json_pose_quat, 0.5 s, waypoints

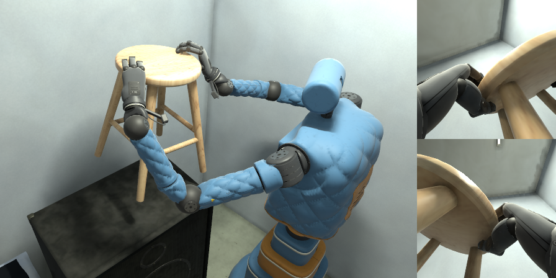R 568 211 1453, 76 64 13, -5 -15 99, 26, tips 15 21 124, 25 62 123, 6 63 123, -14 63 120. L 540 440 1485, 82 -54 -18, -10 18 -98, 26, tips 16 -18 124, 25 -60 123, 6 -62 122, -14 -61 121. Camera -267 1078 2036, 48 -62 -63, -76 -65 6
{"right": {"position": [0.568, 0.211, 1.453], "rotation": [0.288, 0.303, 0.585, 0.695], "gripper": 0.026, "thumb": [0.015, 0.021, 0.124], "index": [0.025, 0.062, 0.123], "middle": [0.006, 0.063, 0.123], "ring": [-0.014, 0.063, 0.120]}, "left": {"position": [0.540, 0.440, 1.485], "rotation": [0.330, -0.331, 0.692, -0.550], "gripper": 0.026, "thumb": [0.016, -0.018, 0.124], "index": [0.025, -0.060, 0.123], "middle": [0.006, -0.062, 0.122], "ring": [-0.014, -0.061, 0.121]}}

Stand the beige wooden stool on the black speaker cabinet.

{"right": {"position": [0.534, 0.286, 1.418], "rotation": [0.285, 0.300, 0.583, 0.700], "gripper": 0.011, "thumb": [0.020, 0.054, 0.114], "index": [0.024, 0.053, 0.120], "middle": [0.006, 0.061, 0.122], "ring": [-0.014, 0.061, 0.120]}, "left": {"position": [0.505, 0.516, 1.449], "rotation": [0.331, -0.336, 0.693, -0.546], "gripper": 0.011, "thumb": [0.021, -0.054, 0.113], "index": [0.024, -0.049, 0.119], "ring": [-0.014, -0.058, 0.119]}}
